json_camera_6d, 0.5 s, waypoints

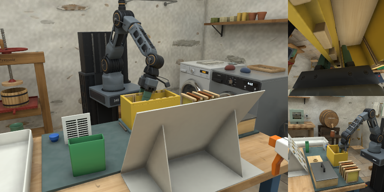R -1 9 1075, -28 95 14, 42 26 -87, 34. Base. Camera 441, -1 -96 -29
{"arm": {"position": [-0.001, 0.009, 1.075], "rotation": [0.863, 0.189, 0.468, 0.416, 0.256, -0.872], "gripper": 0.034}, "base": [0.000, 0.000, 0.000]}

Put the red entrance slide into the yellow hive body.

{"arm": {"position": [-0.001, -0.022, 1.067], "rotation": [0.863, 0.189, 0.468, 0.416, 0.256, -0.872], "gripper": 0.034}, "base": [0.000, 0.000, 0.000]}
